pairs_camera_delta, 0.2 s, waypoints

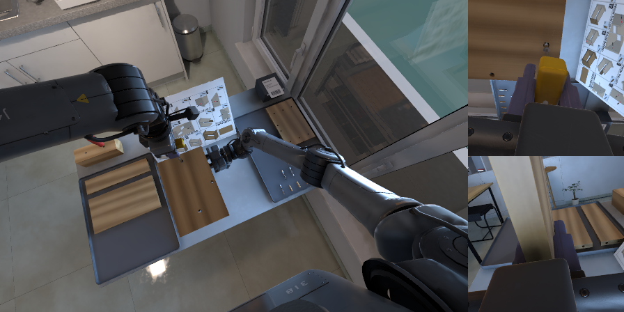R -159 46 779, -92 37 -14, -40 -87 31, 20. L -174 -19 569, -1 32 95, -27 -91 31, 26. Base. Camera 958, 0 -33 -94

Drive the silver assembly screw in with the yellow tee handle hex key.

R: position x=-1 y=+0 z=+0 rotation rx=+0.6 ry=+0.0 rz=-0.6 grip=-20 | L: position x=+0 y=+4 z=+5 rotation rx=-0.3 ry=+14.7 rz=+41.3 grip=-25 | base forward=+0 left=+0 turn_left=+0.0
